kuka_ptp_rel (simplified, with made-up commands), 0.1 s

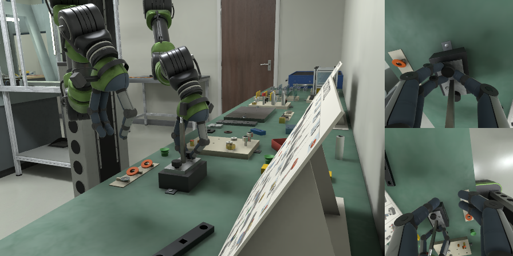R joints 33 16 117 21 -97 156, 504 -453 161, 0 0 -100, -100 -1 0, 35, tips 0 -26 145, 12 26 147, -12 26 147. L joints -46 42 57 -19 -68 -138, 566 -265 68, -9 -8 -99, 99 -15 -8, 11, tips 0 15 143, 12 -18 146, -12 -7 144. Torso joints 648. Base. Camera 1012 -899 313, -55 80 -23, 83 56 -3

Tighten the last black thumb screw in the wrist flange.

R: PTP_REL {A1 -0.05, A2 0.03, A3 -0.06, A4 -0.04, A5 0.03, A6 0.02}
R: GRIP(35.1)
L: PTP_REL {A1 0.21, A2 0.09, A3 -0.13, A4 1.25, A5 0.19, A6 -1.82}
L: GRIP(0.0)
L: SET_middle({middle_x 0.0, middle_y -2.2, middle_z 1.3})
